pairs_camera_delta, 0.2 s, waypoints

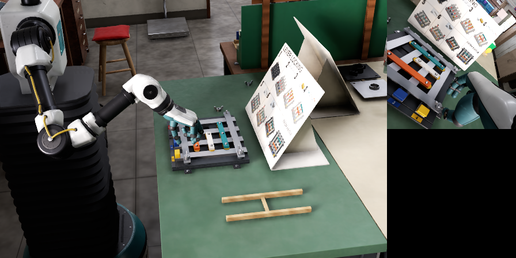R -24 34 1459, 5 87 50, 99 -12 11, 30, tips 15 24 124, 24 69 125, 6 69 125, -10 40 66, -21 39 60. Base. Camera 877, -5 -86 -51

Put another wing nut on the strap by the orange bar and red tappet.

position x=+0 y=-4 z=-1 rotation rx=+0.3 ry=-4.4 rz=-2.6 grip=+1 thumb thumb_x=+0 thumb_y=-1 thumb_z=+0 index index_x=+0 index_y=+0 index_z=+0 middle middle_x=+0 middle_y=+0 middle_z=+0 ring ring_x=+0 ring_y=+0 ring_z=+0 little little_x=+0 little_y=+0 little_z=+0 | base forward=+0 left=+0 turn_left=+0.0
